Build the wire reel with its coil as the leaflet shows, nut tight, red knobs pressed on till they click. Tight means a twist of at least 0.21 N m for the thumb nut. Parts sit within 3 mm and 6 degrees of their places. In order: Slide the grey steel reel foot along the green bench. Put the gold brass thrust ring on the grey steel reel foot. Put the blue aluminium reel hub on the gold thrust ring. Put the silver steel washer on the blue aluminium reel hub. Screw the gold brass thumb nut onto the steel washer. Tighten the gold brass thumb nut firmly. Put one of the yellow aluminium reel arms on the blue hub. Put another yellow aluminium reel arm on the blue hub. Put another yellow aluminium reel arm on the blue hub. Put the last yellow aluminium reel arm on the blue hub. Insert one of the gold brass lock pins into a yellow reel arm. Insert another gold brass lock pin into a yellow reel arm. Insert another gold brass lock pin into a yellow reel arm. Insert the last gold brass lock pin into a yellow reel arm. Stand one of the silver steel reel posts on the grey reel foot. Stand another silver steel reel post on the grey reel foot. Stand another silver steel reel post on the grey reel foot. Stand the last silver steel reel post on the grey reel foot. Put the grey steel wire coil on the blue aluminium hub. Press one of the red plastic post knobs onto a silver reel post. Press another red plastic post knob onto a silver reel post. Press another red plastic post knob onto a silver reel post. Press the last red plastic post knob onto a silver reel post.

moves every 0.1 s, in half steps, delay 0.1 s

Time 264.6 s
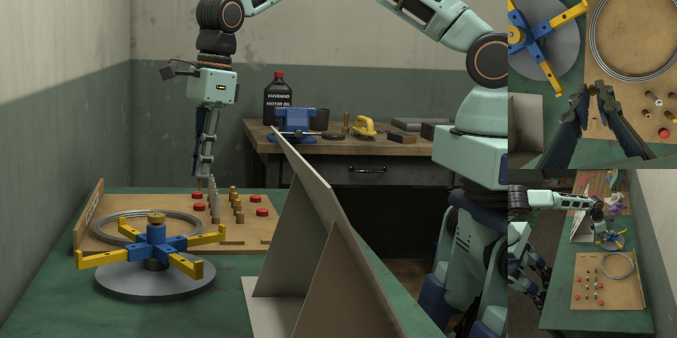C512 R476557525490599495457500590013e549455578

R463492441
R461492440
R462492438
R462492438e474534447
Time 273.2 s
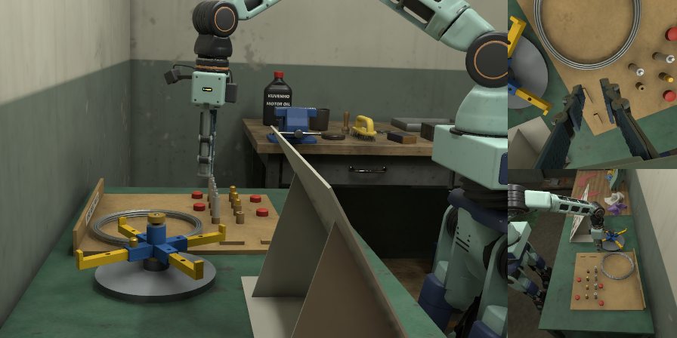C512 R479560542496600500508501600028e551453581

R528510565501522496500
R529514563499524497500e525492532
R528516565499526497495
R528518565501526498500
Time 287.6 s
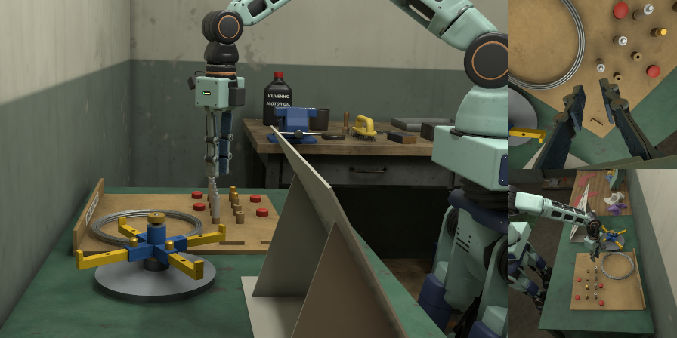C512 R484563559500600500550501586026e556451586

R517510567
R519508568
R517506567
R517506567
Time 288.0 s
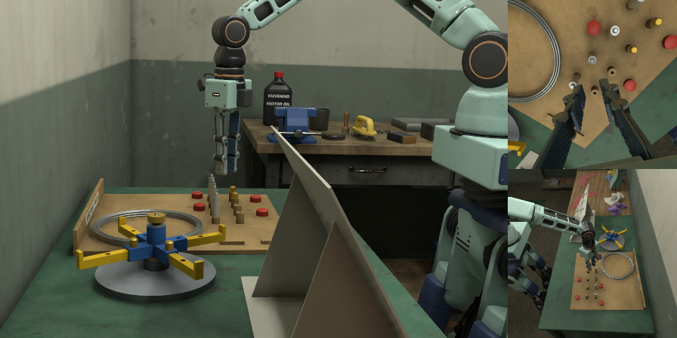C512 R488565574500600500550500586026e561450593

R518510565e521506532
R516514563
R513522553
R509526541
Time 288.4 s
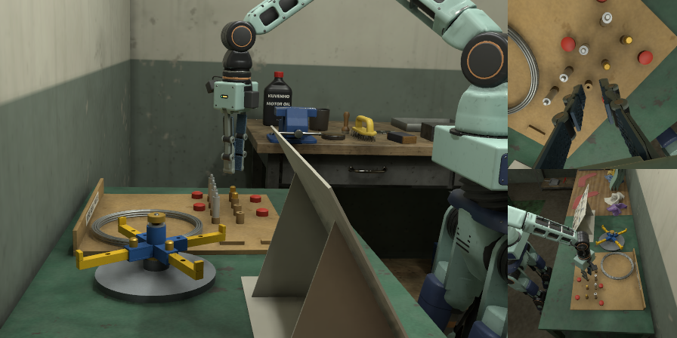C512 R492568588500600499550501586026e565451600

R505528529
R503528522
R501524515
R501516511
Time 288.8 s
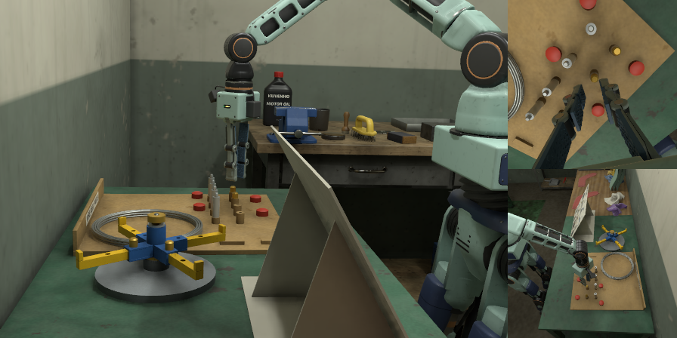C512 R493574594500600500550500586026e565454603

R500508506
hold
hold
hold
R501504498
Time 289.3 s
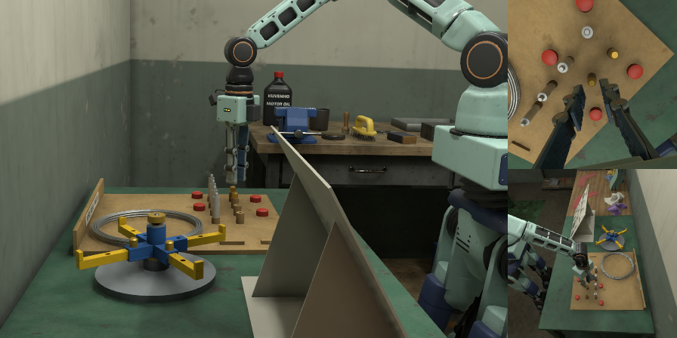C512 R493575595500600500550500586026e565455604

R500508500
R500514500
R500518500500500500503e494512506
R500522500500500500503
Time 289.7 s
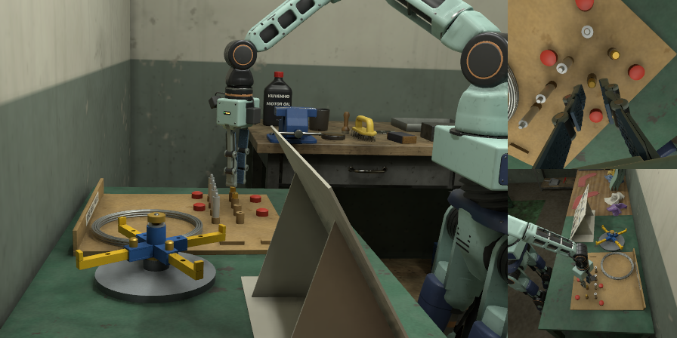C512 R493578595500600500550500586026e564456604

R498524499500500500503
R499526497500500500495
R499520497502500501494
R500514500
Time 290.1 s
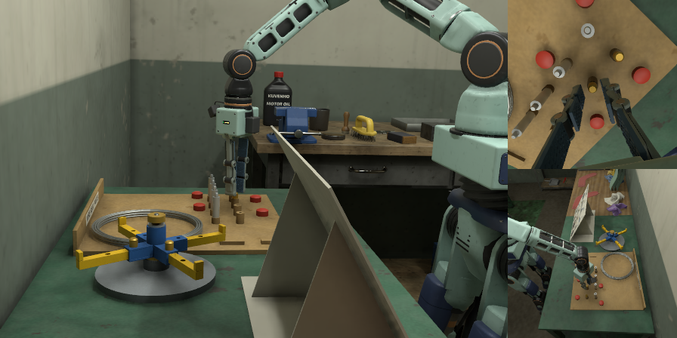C512 R493583595500600500551500586026e562459605

R500510500
R500506500
hold
hold
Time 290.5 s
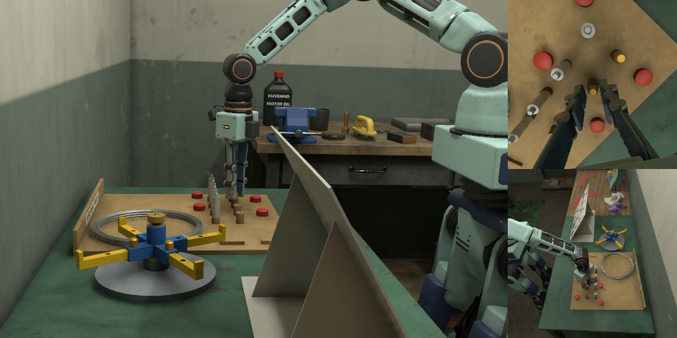C512 R493585595500600500550500586023e561460605

R500500500500500500485
hold
hold
R500500500
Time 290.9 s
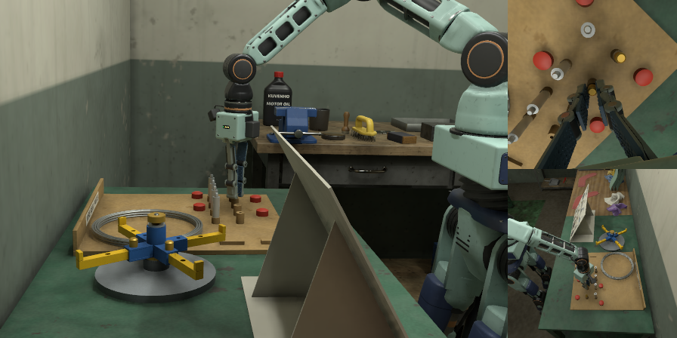C512 R493585595500600500550500586013e561460605

hold
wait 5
R500494500
R500486500
R500476500
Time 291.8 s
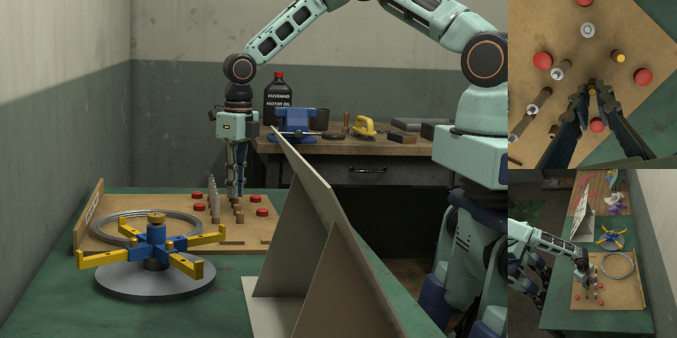C512 R493584595500600500550500586013e561460605

R500470500
R499464497e514486503
R498462493
R494464481
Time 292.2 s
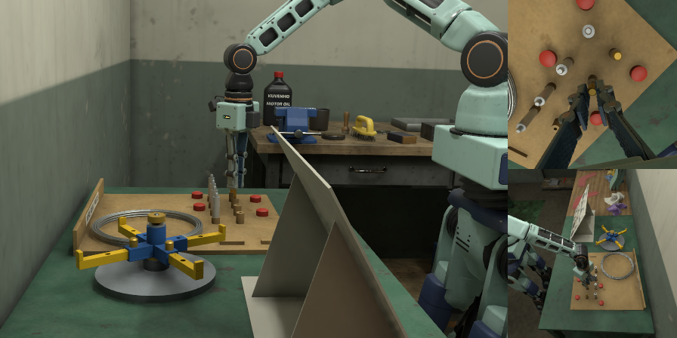C512 R492578595500600500550500586013e564457604

R486466468
R480470453
R477472443
R476474441
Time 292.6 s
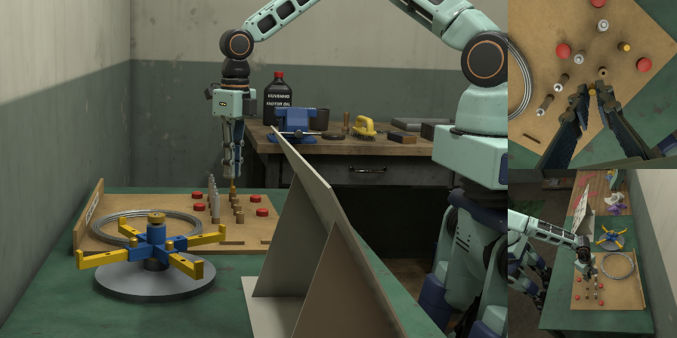C512 R490571588500600500550500586013e563454601

R475474438
R475476438
R474476440498500499500e481504475
R475482438
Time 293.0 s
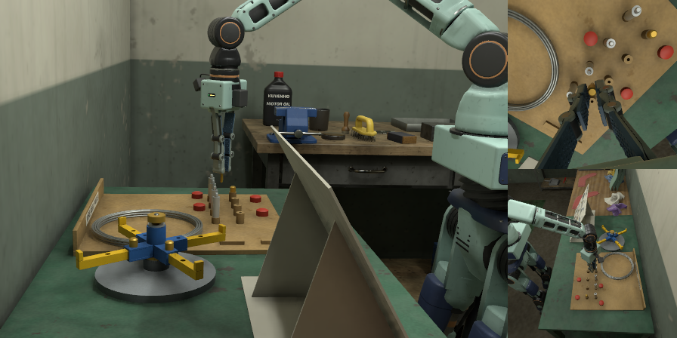C512 R485565575500600501550499586013e559452593

R475488438
R474494434
R478500435
R477500437e474514470
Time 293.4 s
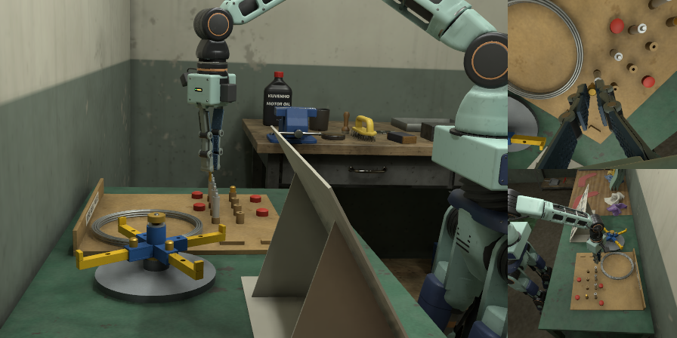C512 R479562561501600500550500586013e554454586

R475500437499500502500
R477500437
R478498435
R476498435
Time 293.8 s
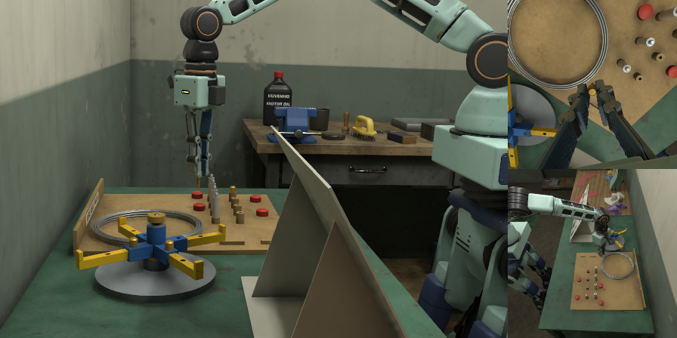C512 R474562547500600500550500586013e548457579

R476502435
R475502437e476526460
R476500435
R476500435
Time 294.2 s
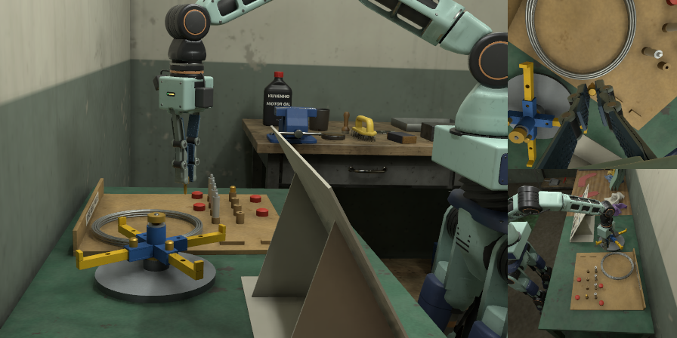C512 R469562535500600500550500586013e543461570

R476500435
R476500435
R476500435
R476500435
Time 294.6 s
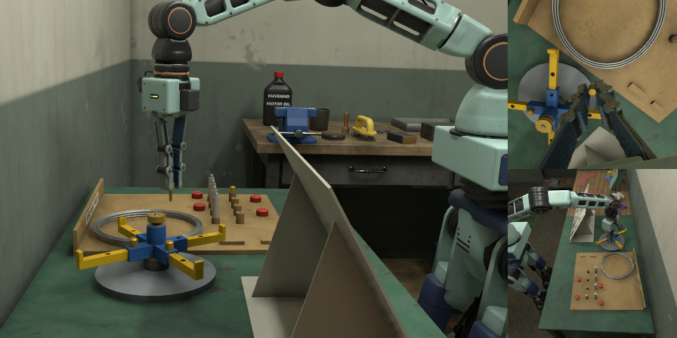C512 R464562521500600500550500586013e538468559

R476500435
R477502437
R479506444
R484514461
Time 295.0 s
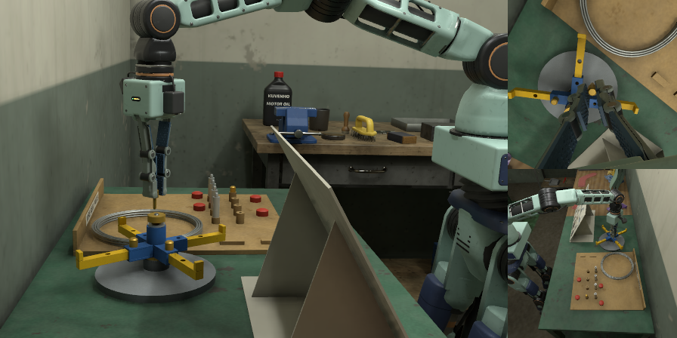C512 R458562505500600500550500586013e535476545

R491520476
R496526488
R498526495
R498522499
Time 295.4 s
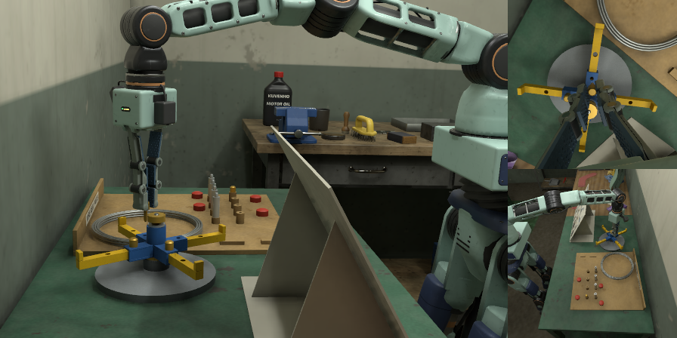C512 R456566499500600500550500586013e534483538

R500514500
R502508501
hold
hold
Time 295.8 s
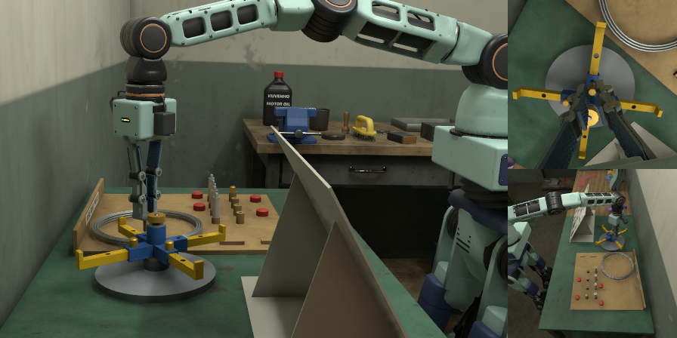C512 R456570498500600500550500586013e533484538

hold
R498500499
R498502499
R500504500
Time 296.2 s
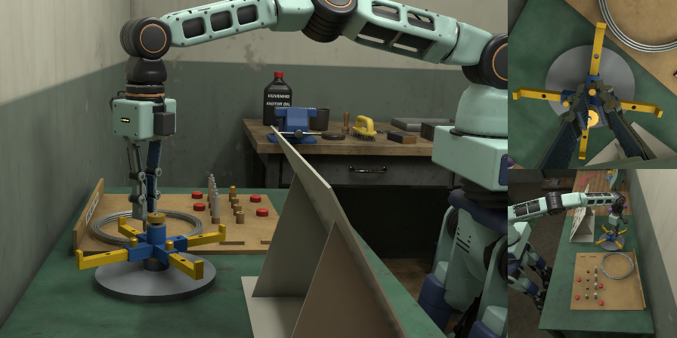C512 R456570498500600500550501586013e533484538

R500504500
R500504500
R500506500
R500506500
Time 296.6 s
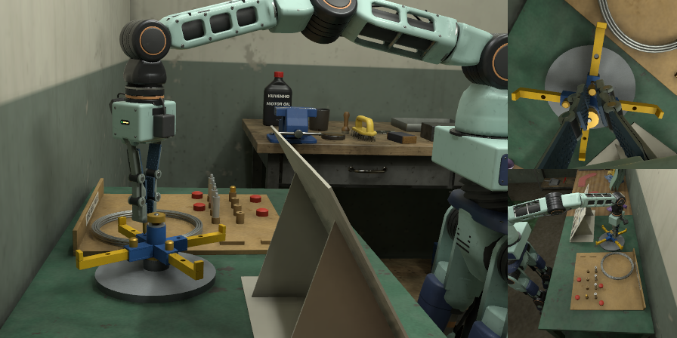C512 R456571498500600500550500586013e533485538

R500506500e496508505
R500506500
R499506502
R500506500
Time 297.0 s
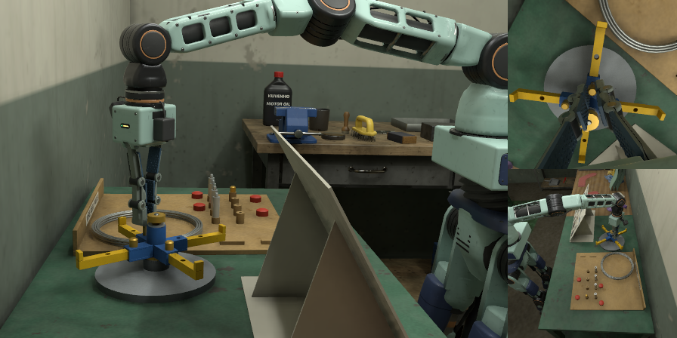C512 R456572498500600500550500586013e533486539

R500506500
R500506500
R499508502
R499510502
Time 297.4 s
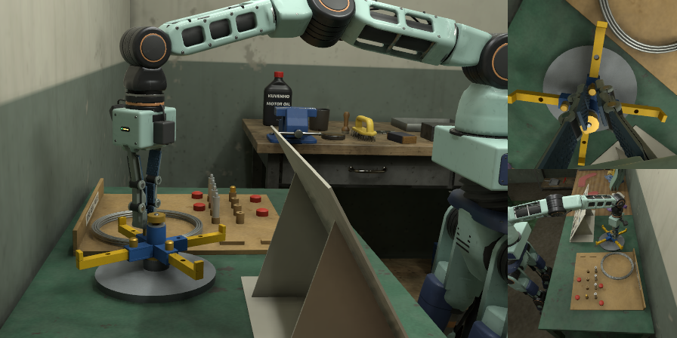C512 R456574499500600500550500586013e533487539

R500510500
R500510500
R500508500
R500506500
